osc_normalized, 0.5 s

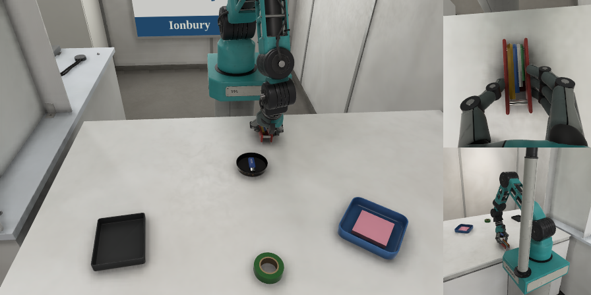R 351 66 34, -53 0 -85, 0 100 0, 30, tips 0 -22 121, 19 20 122, 0 23 123, -19 22 123. Camera 1220 -117 635, -79 4 -61, 5 100 0

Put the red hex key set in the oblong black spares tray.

[-0.003, -0.001, 0.162, 0.000, 0.000, 0.000, 0.71, 0.000, 0.000, 0.000, 0.000, 0.000, 0.000, 0.000, 0.000, 0.000, 0.000, 0.000, 0.000]
